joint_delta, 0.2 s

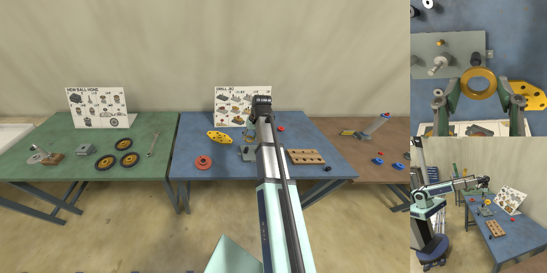R joints -29 105 105 105 0 -104 -6, 619 314 155, 0 1 -100, -57 82 1, 53. Torso joints 574. Base. Camera 22 216 716, 58 40 -71, 56 -83 0

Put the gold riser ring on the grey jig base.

R540498503503497502459491 B500500500
